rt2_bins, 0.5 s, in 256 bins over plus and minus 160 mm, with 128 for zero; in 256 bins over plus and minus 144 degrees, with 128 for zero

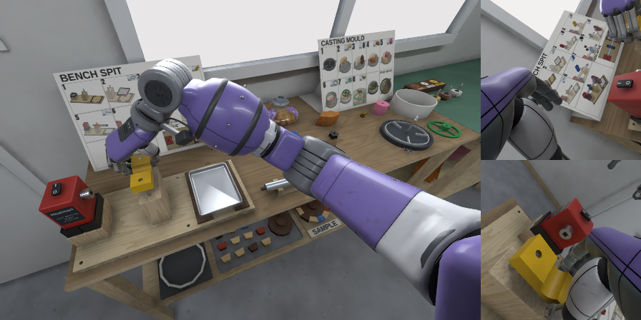R 537 65 156, 32 -2 -95, -5 100 -3, 35, tips 15 22 124, 20 73 125, 4 72 125, -12 71 122. L 515 331 252, 41 9 -91, -71 65 -26, 89, tips 15 5 124, 21 -98 126, 4 -99 125, -13 -99 122. Base. Head -22 45. Camera 163 -30 493, 65 -26 -71, -37 -93 0

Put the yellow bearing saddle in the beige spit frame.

0 128 128 122 128 128 128 202 128 128 128 128 128 128 128 128 128 128 128 128 128 128 128 128 128 128 19 128 128 128 128 128 128 128 128 128 128 128 128 128 128 128 128 128
